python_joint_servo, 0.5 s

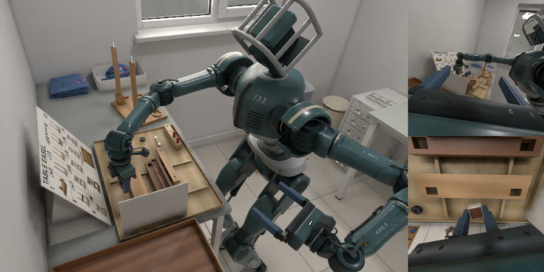R joints 83 4 -88 50 -97 86 33, 582 -32 65, 1 0 -100, -22 98 0, 29. L joints 88 114 -99 108 8 78 -103, 302 381 302, 34 -93 14, -94 -35 0, 110. Torso joints 356. Base. Camera 705 732 876, -39 -69 -61, -89 45 6
right.servo_j([1.447, 0.077, -1.536, 0.877, -1.687, 1.508, 0.583])
right.gripper.move(0.029)
left.servo_j([1.528, 1.996, -1.730, 1.878, 0.141, 1.365, -1.801])
left.gripper.move(0.110)
torso.move(0.356)
base.move(0.000, 0.000, 0.000)

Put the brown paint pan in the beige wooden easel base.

right.servo_j([1.479, 0.440, -1.508, 1.475, -1.653, 1.586, 0.830])
right.gripper.move(0.026)
